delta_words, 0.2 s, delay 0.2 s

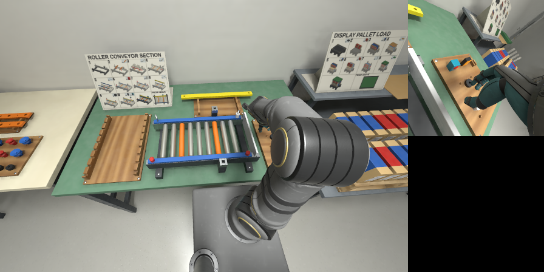R 277 541 411, 0 100 1, 92 0 39, 28, tips 13 19 105, 20 60 105, 5 59 105. Base. Camera 1466, 0 82 57, 100 0 0

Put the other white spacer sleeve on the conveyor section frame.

R right 58 down 47 near 64 tipnear 1 cw 18 open 1t500499500i500500500m500500500
